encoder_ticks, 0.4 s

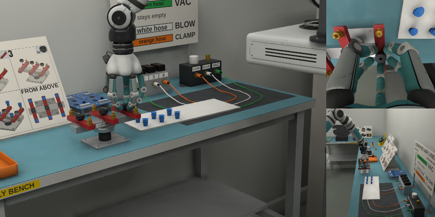R joints -42 44 98 0 38 -167, 476 372 980, 0 1 -100, -88 -47 0, 30, tips 0 -24 146, 23 -7 147, 14 18 146, -13 19 146, -22 -7 146. Torso joints 833. Camera -722 1301 1399, 71 -64 -28, -67 -74 -3
1575,2550,3160,2053,2478,152,30,0,-24,146,23,-7,147,14,18,146,-13,19,146,-22,-7,146,833

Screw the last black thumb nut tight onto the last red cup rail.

1575,2551,3159,2052,2479,266,20,0,-18,146,17,-5,147,10,15,146,-9,13,147,-17,-6,146,833
